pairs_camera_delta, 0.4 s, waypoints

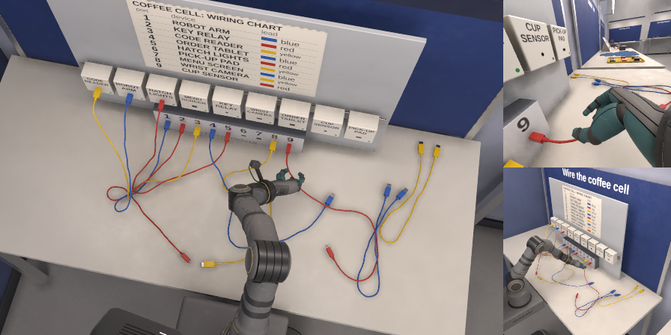R 117 16 1790, 23 -45 86, 96 27 -11, 16, tips 12 20 104, 13 59 105, 5 37 62. Base. Camera 1755, 0 -37 -93

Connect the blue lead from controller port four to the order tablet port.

position x=+63 y=+95 z=-24 rotation rx=+0.3 ry=+4.9 rz=+12.4 grip=+1 thumb thumb_x=+0 thumb_y=+0 thumb_z=+0 index index_x=+0 index_y=+0 index_z=+0 middle middle_x=+0 middle_y=+0 middle_z=+0 | base forward=+0 left=+0 turn_left=+0.0
